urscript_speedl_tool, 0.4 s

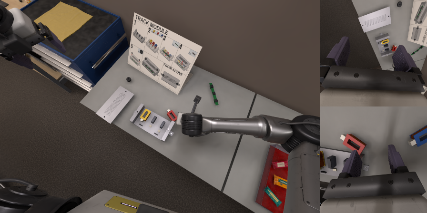R 129 607 174, 8 92 39, 98 1 -21, 58. L -344 288 280, 4 99 15, 86 -11 50, 94. Base. Head 14 69. Camera 712, 0 93 36, 100 0 0

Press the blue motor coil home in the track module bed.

speedl(in_tool([0.009, 0.117, 0.014, -0.62, 0.01, 1.36]), a=5) # right
rq_move(97) # right
speedl(in_tool([0.000, 0.000, 0.000, 0.00, 0.00, 0.00]), a=5) # left
rq_move(0) # left
set_base([0.000, 0.000, 0.000])
set_head([0.00, 0.00])
